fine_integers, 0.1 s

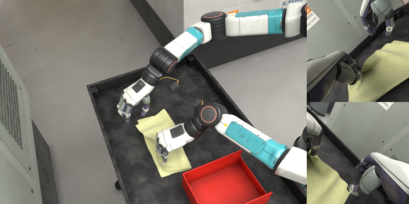R 734 -209 911, 21 5 -98, 95 21 21, 50, tips 15 15 122, 21 80 123, 4 80 123, -13 80 119, -28 82 106. L 691 -58 874, 26 -5 -96, -95 17 -26, 0, tips 16 -43 123, 21 -63 123, 4 -49 124, -13 -49 119, -28 -54 107. Camera 853 438 1698, -19 -64 -74, -93 36 -8
73439,-20910,91059,18814,23333,2520,5037,1532,1468,12228,2086,7997,12272,430,8014,12289,-1282,8023,11919,-2793,8206,10635,69072,-5832,87404,-19029,22670,-3096,0,1581,-4318,12304,2079,-6323,12284,353,-4931,12358,-1256,-4909,11939,-2781,-5438,10708

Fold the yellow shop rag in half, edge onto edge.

73439,-20914,91058,18815,23332,2520,5031,1538,1476,12230,2083,7961,12251,432,8033,12293,-1282,7943,11964,-2787,8235,10678,69074,-5834,87390,-19030,22672,-3094,0,1499,-4744,12220,2081,-5776,12177,394,-4762,12311,-1251,-4871,11929,-2781,-5040,10606
